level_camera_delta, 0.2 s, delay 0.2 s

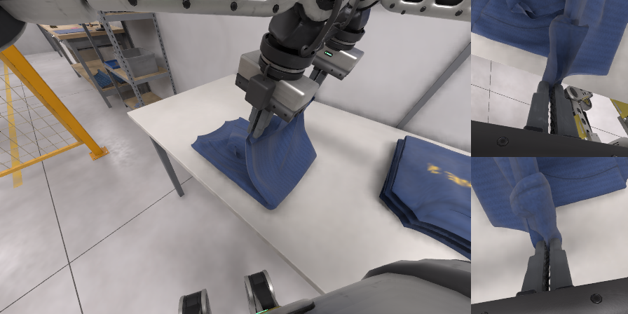R 203 188 434, -12 97 22, -72 -24 66, 4. L 40 188 260, -18 97 16, 70 24 -67, 5. Base. Head -14 46. Camera 404, 0 72 70, 100 0 0

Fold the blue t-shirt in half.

R487503512501500499496 L487503513500500500495 B500500500 E500499
